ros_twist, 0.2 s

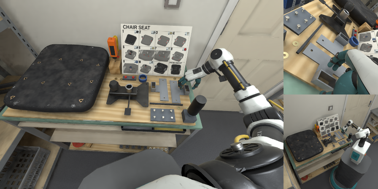R 427 -451 60, 0 0 -100, 39 92 0, 57, tips 15 11 124, 23 83 125, 6 82 125, -10 40 66, -21 39 60. Base. Head -20 50. Camera 92 -32 602, 55 -22 -80, -34 -94 2

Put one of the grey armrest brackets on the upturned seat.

twist: {linear: {x: 0.001, y: 0.000, z: -0.029}, angular: {x: 0.00, y: 0.00, z: 0.00}}
gripper: {position: 0.057}
thumb: {thumb_x: 0.000, thumb_y: 0.000, thumb_z: 0.000}
index: {index_x: 0.000, index_y: 0.000, index_z: 0.000}
middle: {middle_x: 0.000, middle_y: 0.000, middle_z: 0.000}
ring: {ring_x: 0.000, ring_y: 0.000, ring_z: 0.000}
little: {little_x: 0.000, little_y: 0.000, little_z: 0.000}
cmd_vel: {linear: {x: 0.000, y: 0.000}, angular: {z: 0.00}}
head: {pan: 0.00, tilt: 0.00}
